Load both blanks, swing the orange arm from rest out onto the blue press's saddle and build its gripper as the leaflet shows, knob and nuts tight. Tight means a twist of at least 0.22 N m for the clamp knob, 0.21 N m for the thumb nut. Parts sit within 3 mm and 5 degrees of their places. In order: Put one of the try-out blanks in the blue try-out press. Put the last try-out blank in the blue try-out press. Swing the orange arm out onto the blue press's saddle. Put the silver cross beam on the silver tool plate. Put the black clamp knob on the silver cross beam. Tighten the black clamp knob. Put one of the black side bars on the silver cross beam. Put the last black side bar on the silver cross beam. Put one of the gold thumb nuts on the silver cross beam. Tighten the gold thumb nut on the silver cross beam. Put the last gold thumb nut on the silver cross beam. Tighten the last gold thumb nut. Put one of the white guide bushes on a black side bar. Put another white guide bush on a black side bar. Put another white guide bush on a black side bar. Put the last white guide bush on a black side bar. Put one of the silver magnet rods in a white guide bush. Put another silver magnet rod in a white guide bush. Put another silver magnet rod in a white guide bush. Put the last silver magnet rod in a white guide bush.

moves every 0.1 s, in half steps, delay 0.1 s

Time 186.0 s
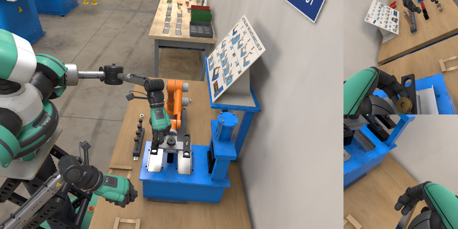C540 R469675347500600501599500515038t515521624i524573625m507573626r490540566l479539560e385658290 L495676416500600500472500596018t517469624i523433626m505438624r490459557l478459551e438653499

L499498498500536500500
L499498498500536500500
L498498497500538500500t495470486r500499499
L496498498500536500500
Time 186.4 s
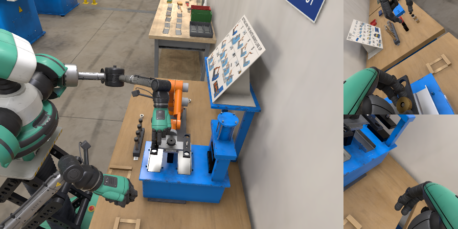C540 R469675347500600501599500515038t515521624i524573625m507573626r490540566l479539560e385658290 L495676416500600500499500600017t520468624i523434626m504438624r490458556l478458551e440652494

L496498498500528500500
L496498498500518500500t491470486
L497498500500492500500
Lt488470486m502508496
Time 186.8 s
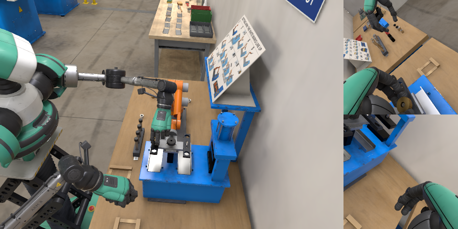C540 R469675347500600501599500515038t515521624i524573625m507573626r490540566l479539560e385658290 L496676416500600500518500598017t522468623i523434625m504439623r490457556l478458551e442652490

hold
hold
Lt488470486
Lt495485495i499510497m500505498
Lt500499500i499500500m499500500
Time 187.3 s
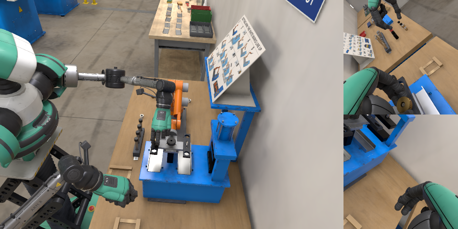C540 R469675347500600501599500515038t515521624i524573625m507573626r490540566l479539560e385658290 L496676416499600500511500599018t521468624i524434626m505438624r490457556l478458551e441652491

Lt500501500i500499500m500499500
Lt499501500i500498500m500498500
Lt499501500i500498500m501497500
Lt499502500i500497500m500497500
Lt497506500i500496500m501494501r500501504l501502502
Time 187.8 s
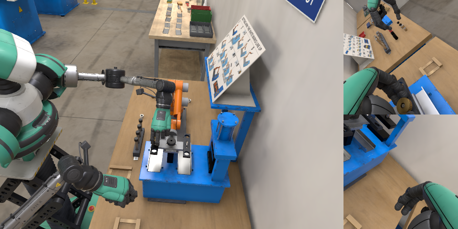C540 R469675347500600501599500515038t515521624i524573625m507573626r490540566l479539560e385658290 L495676415499600500512500599023t522471624i523432626m505436624r490457556l478458551e441652491

Lt494507500i500499500m501493501l500501503
Lt495504500m501496501r500502507l501502505
Ll500501504
Lt498500500r500500503
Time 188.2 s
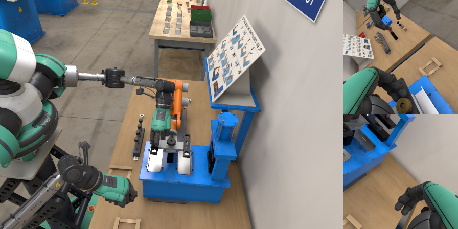C540 R469675347500600501599500515038t515521624i524573625m507573626r490540566l479539560e385658290 L495676415499600500512500599034t517477624i523429626m506429625r490459560l478460554e441652491

Lr500500502l500500502
Lr500500502
Ll501500502
Lr500500502
hold
L500498500
L500494500
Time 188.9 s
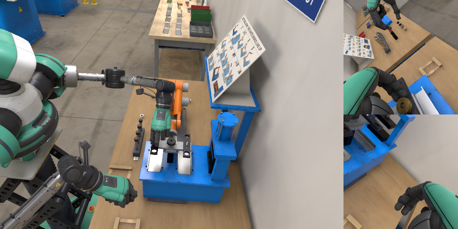C540 R469675347500600501599500515038t515521624i524573625m507573626r490540566l479539560e385658290 L495676415499600500512500599034t515478624i523430626m506429625r490459566l479460559e441652491

L500478500
L500458500
L500444500
L500442500
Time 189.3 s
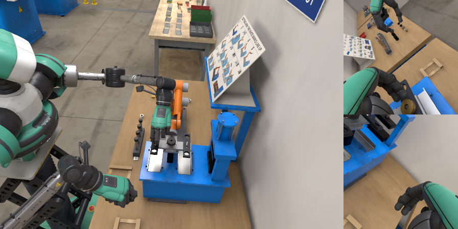C540 R469675347500600501599500515038t515521624i524573625m507573626r490540566l479539560e385658290 L495671416500600500512500599034t515478624i523430626m506429625r490459566l479460559e442650490

L499454498
hold
L500496500
hold
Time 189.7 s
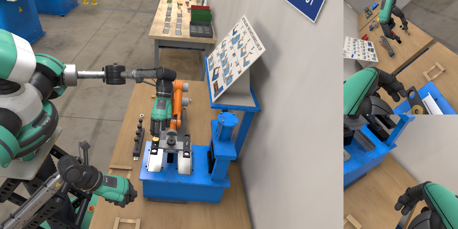C540 R469675347500600501599500515038t515521624i524573625m507573626r490540566l479539560e385658290 L495662415500600500512500599034t515478624i523430626m506429625r490459566l479460559e443646489

hold
B499502500
B498507500
B496514500
B493521500
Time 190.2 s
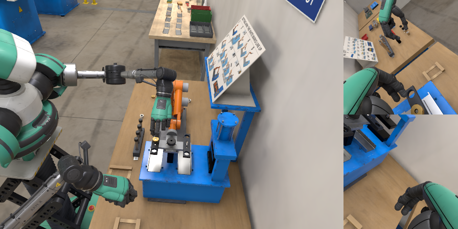C540 R469675347500600501599500515038t515521624i524573625m507573626r490540566l479539560e385658291 L495662416499600500512500599034t515478624i523430626m506429625r490459566l479460559e443646490

B490528500
B488534500
B486539499
L498498504 B485543499
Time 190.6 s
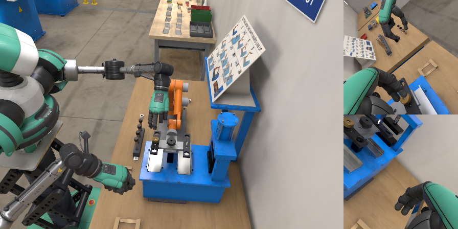C540 R466675360500600501599500515038t515521624i524573625m507573626r490540566l479539560e382658303 L492662428499600500512500599034t515478624i523430626m506429625r490459566l479460559e439646502

B484547500
B483549500
B482551499
B483551500
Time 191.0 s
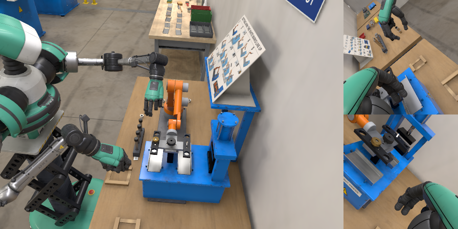C540 R460675380500600501599500514038t515521624i524573625m507573626r490540566l479539560e376658323 L486662449499600500512500599034t515478624i523430626m506429625r490459566l479460559e434646522

B483550500
B484547500
B485544499
B486539499
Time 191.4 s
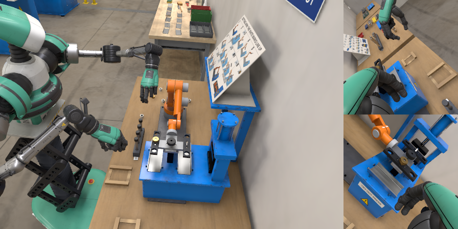C540 R453675402500600501599500514038t515521624i524573625m507573626r490540566l479539560e370658345 L480662471500600500512500599034t515478624i523430626m506429625r490459566l479460559e428646544

B488534500
B490528500
B492522500
B495515500
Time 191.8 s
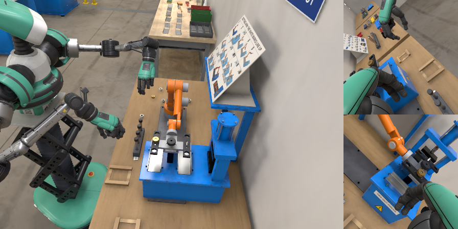C540 R449675418500600501599500514038t515521624i524573625m507573626r490540566l479539560e365658361 L475662486500600500513500599034t515478624i523430626m506429625r490459566l479460559e423646559

B498507500
hold
hold
hold
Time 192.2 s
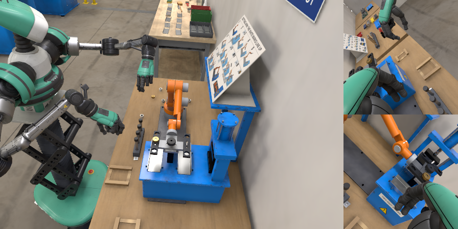C540 R448675422500600501599500514038t515521624i524573625m507573626r490540566l479539560e364658365 L474662491500600500513500599034t515478624i523430626m506429625r490459566l479460559e422646563

hold
hold
hold
hold
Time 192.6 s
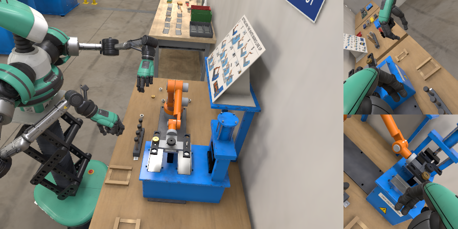C540 R448675421500600501599500514038t515521624i524573625m507573626r490540566l479539560e364658365 L474662490500600500513500599034t515478624i523430626m506429625r490459566l479460559e422646563

hold
L502520530500490500500
L505540564500478500500
L507554584500470500500
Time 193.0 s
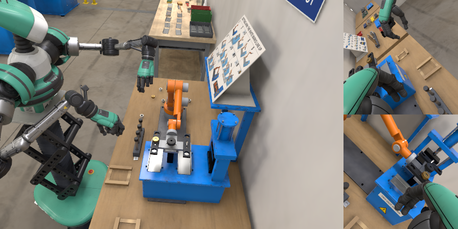C540 R448675421500600501599500514038t515521624i524573625m507573626r490540566l479539560e364658365 L474663492500600500510500600034t515477624i523430626m506429625r490459566l479460559e421647566

L507558591500468500500
L509560593500468500500
L507560591500468500500
L506560590500468500500e447514566
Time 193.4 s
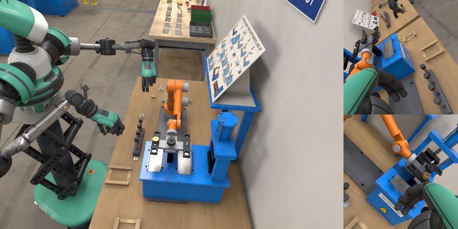C540 R448675422500600501599500514038t515521624i524573625m507573626r490540566l479539560e364658365 L476676511500600500486500599034t515477624i523430626m506429625r490459566l479460559e412654582

L507560591500468500500
L509560593500468500500
L509560593503468500500
L507560591503468500500
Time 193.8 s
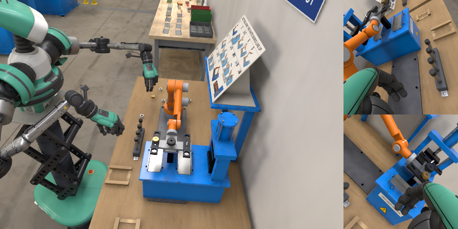C540 R448675421500600501599500514038t515521624i524573625m507573626r490540566l479539560e364658365 L478689531500600499463501593034t515477624i523430626m506429625r490459566l479460559e400657595

L507560591500468500500
L507560591500466500500
L509560593502466499500
L509560593502468499500
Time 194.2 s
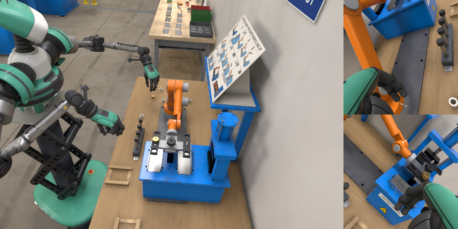C540 R448675421500600501599500514038t515521624i524573625m507573626r490540566l479539560e364658365 L480702551499600500441500581034t515477624i523430626m506429625r490459566l479460559e390658602

L507560591502468499500e473494517
L507560591502468499500
L507560591502468499500
L507562591500468500500
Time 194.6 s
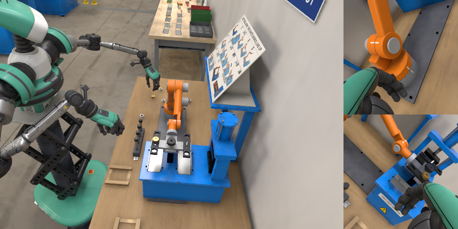C540 R448675421500600501599500514038t515521624i524573625m507573626r490540566l479539560e364658365 L482716571500600500423500564034t515477624i523430626m506429625r490459566l479460559e384658606

L508560586500470500500
L505558561502478499500
L502552530502488499500
L500532510
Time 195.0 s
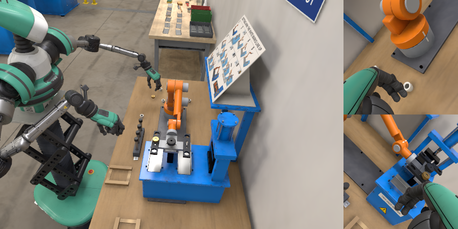C540 R448675421500600501599500514038t515521624i524573625m507573626r490540566l479539560e364658365 L483728588499600499412500547034t515477624i523430626m506429625r490459566l479460559e382661606

hold
hold
hold
L498522504
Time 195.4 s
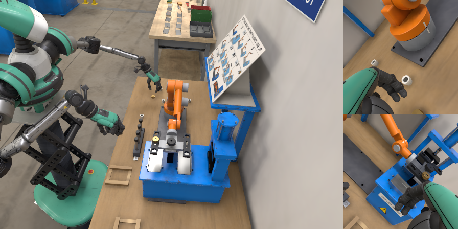C540 R448675421500600501599500514038t515521624i524573625m507573626r490540566l479539560e364658365 L483733590500600500410500545034t515477624i523430626m506429625r490459566l479460559e382662605

L499544508500498500500
L499552506
L499548506502500499500
L498542504
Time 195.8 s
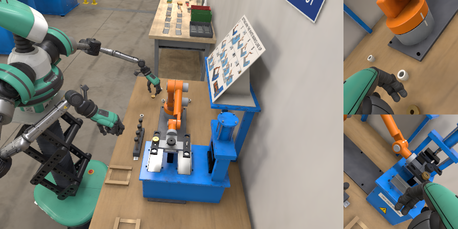C540 R448675421500600501599500514038t515521624i524573625m507573626r490540566l479539560e364658365 L483741591500600500410500544034t515477624i523430626m506429625r490459566l479460559e383666603

L498528501
L500514500
hold
L500500500
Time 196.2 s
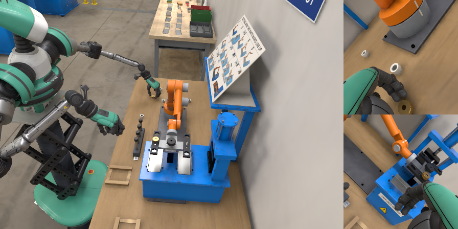C540 R448675421500600501599500514038t515521624i524573625m507573626r490540566l479539560e364658365 L483747592500600500410500544034t515477624i523430626m506429625r490459566l479460559e384669601

hold
Lt500498500i500504500m500503500
L498500501t500492500i500509500m500508500
L497500502t500488500m500511500
Li500506500m500505500
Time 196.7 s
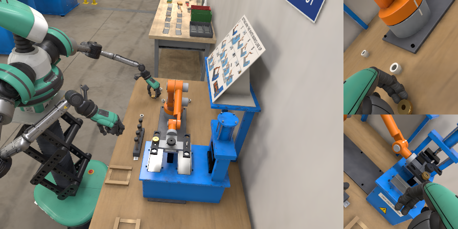C540 R448675421500600501599500514038t515521624i524573625m507573626r490540566l479539560e364658365 L483748592500600500410500544024t515473624i523435626m506434625r490459566l479460559e384669601

Lt500499500i500503499m500501500
Lt501492497i499508498m500504498r500500499
Lt502483494i498511496m500509496r500500497l500500498
Lt503476491i498514495m500511495
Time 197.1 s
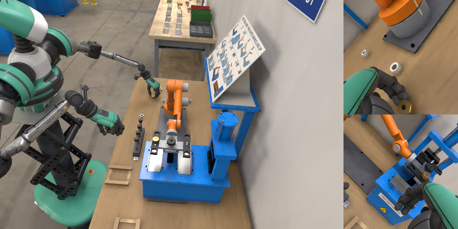C540 R448675421500600501599500514038t515521624i524573625m507573626r490540566l479539560e364658365 L483748592500600500410500544021t515472625i524436626m506437625r490459566l479460559e384669601

Lr500500497l501500497
L499496498t502477492r500500497
L499486498l501499498
L499458496r500500497l500500498e493472518
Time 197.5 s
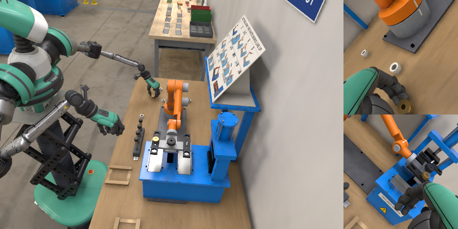C540 R448675421500600501599500514038t515521624i524573625m507573626r490540566l479539560e364658365 L483747592500600500410500544019t515471624i524437626m506438625r490459562l479460556e384669601

L497428490498498501500
L488408474498494501500r500500497l500500498
L481404454500492500500
L477406445500492500500
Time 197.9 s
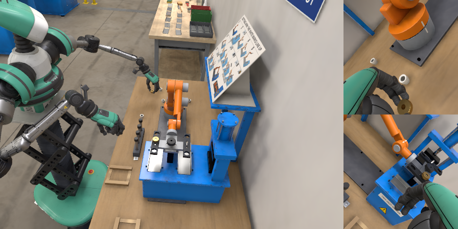C540 R448675421500600501599500514038t515521624i524573625m507573626r490540566l479539560e364658365 L481732588500600500409500541019t515471624i524437626m506438625r490460559l479460553e381661606

L475408442500490500500r500499498l500499498
L476408441498490501500
L476408441498490501500
L476408441498490501500t503477493r499499499l500499499
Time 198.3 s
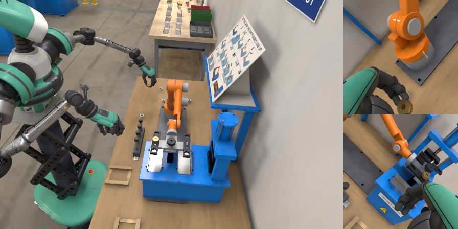C540 R448675421500600501599500514038t515521624i524573625m507573626r490540566l479539560e364658365 L476714577500600500407500536019t515471624i524437626m506438625r490459557l478459551e375651611

L476408441500490500500
L476406441500490500500
L475408439498490501500
L476408441498490501500
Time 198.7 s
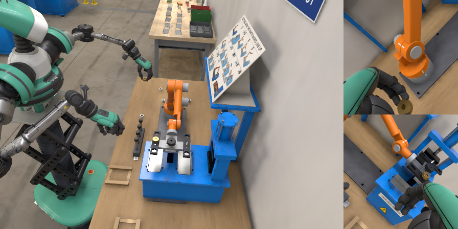C540 R448675421500600501599500514038t515521624i524573625m507573626r490540566l479539560e364658365 L470691562501600500404501527019t515471624i524437626m506438625r490458556l478458551e373647613

L476408441500492503500
L476408441500492503500
L476408441498490501500e546498481
L476408441500490500500
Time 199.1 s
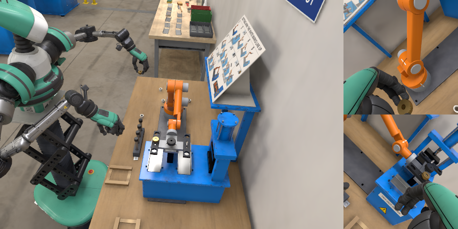C540 R448675421500600501599500514038t515521624i524573625m507573626r490540566l479539560e364658365 L464672549500600500402500520019t515471624i524437626m506438625r490458556l478458551e379647611

L476412441501492502500
L480428453501492502500
L487446465
L491472482498498501500
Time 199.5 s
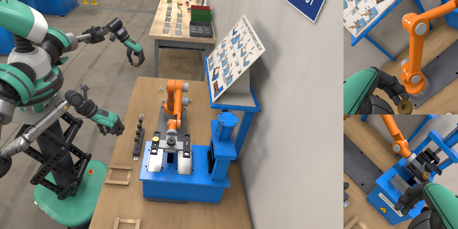C540 R448675421500600501599500514038t515521624i524573625m507573626r490540566l479539560e364658365 L460656539500600500401500514019t515471624i524437626m506438625r490458556l478458551e390646605

L496490495
hold
hold
L502500499
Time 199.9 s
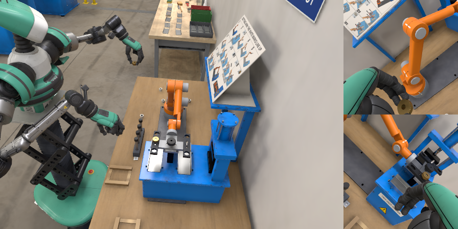C540 R448675421500600501599500514038t515521624i524573625m507573626r490540566l479539560e364658365 L459652537500600500401500513019t515471624i524437626m506438625r490458556l478458551e393645603

Lt504476492r500499500 B504496496
B510490490
B517482483
B524475476
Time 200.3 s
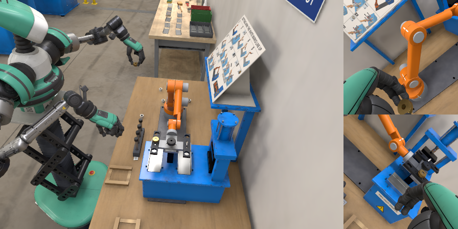C540 R448674417501600500599499512038t515521624i524573625m507573626r490540566l479539560e364658362 L462652533500600499401500515019t516471624i524437626m506438625r490457556l478458551e397645600

B530469470
B534465466
B536461464
B537459462
